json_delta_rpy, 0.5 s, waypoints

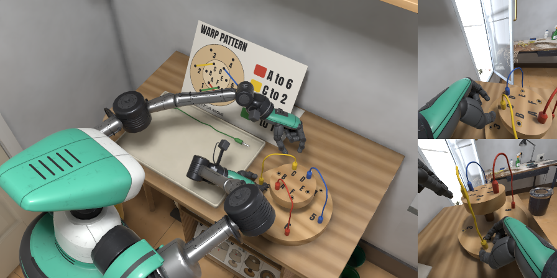R 565 -134 57, 75 -1 -66, -5 -100 -3, 14, tips 15 27 124, 15 68 125, 6 44 74, -10 41 66, -21 39 60. L 648 -183 190, -18 -44 -88, -74 65 -17, 14, tips 15 -26 125, 15 -68 126, 6 -43 74, -10 -40 66, -21 -39 59. Base. Camera -52 -639 1356, 38 45 -80, 72 -69 -5

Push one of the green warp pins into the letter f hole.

{"right": {"position": {"x": -26.2, "y": 3.6, "z": 23.0}, "thumb": {"thumb_x": 0.1, "thumb_y": -0.1, "thumb_z": 0.0}, "index": {"index_x": -0.8, "index_y": 0.0, "index_z": -0.2}, "middle": {"middle_x": -0.1, "middle_y": 0.2, "middle_z": 0.3}, "ring": {"ring_x": 0.0, "ring_y": 0.0, "ring_z": 0.1}, "little": {"little_x": 0.3, "little_y": 0.1, "little_z": -0.6}}, "left": {"position": {"x": 0.2, "y": 2.0, "z": 2.4}, "rotation": {"roll": 0.3, "pitch": 0.0, "yaw": 0.3}, "grip": 0.14, "index": {"index_x": -0.2, "index_y": 0.5, "index_z": -0.1}, "middle": {"middle_x": -0.1, "middle_y": -0.4, "middle_z": 0.0}, "ring": {"ring_x": -0.1, "ring_y": 0.1, "ring_z": -0.2}, "little": {"little_x": 0.3, "little_y": 0.0, "little_z": -0.6}}, "base": {"forward": -0.1, "left": 0.0, "turn_left": 0.0}}
